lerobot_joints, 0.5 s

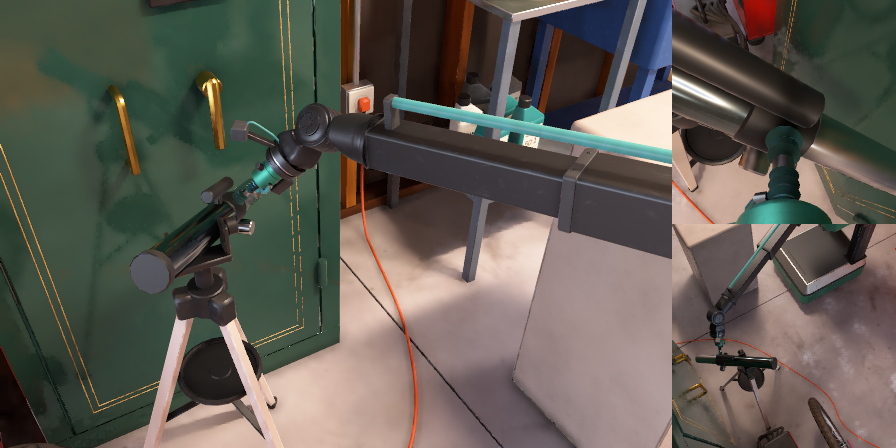R joints -24 83 216 267 38 -49 -76, 984 523 707, 33 66 -68, 94 -20 27, 40. Torso joints 455. Camera 147 800 1340, 69 -38 -62, -49 -87 0
{"j1.pos": -24.5, "j2.pos": 83.0, "j3.pos": 216.5, "j4.pos": 266.6, "j5.pos": 37.5, "j6.pos": -49.2, "j7.pos": -76.3, "grip.pos": 100, "t1.pos": 454.9}

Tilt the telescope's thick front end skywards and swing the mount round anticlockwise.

{"j1.pos": -24.0, "j2.pos": 83.9, "j3.pos": 209.4, "j4.pos": 259.3, "j5.pos": 37.3, "j6.pos": -50.2, "j7.pos": -76.1, "grip.pos": 100, "t1.pos": 455.0}
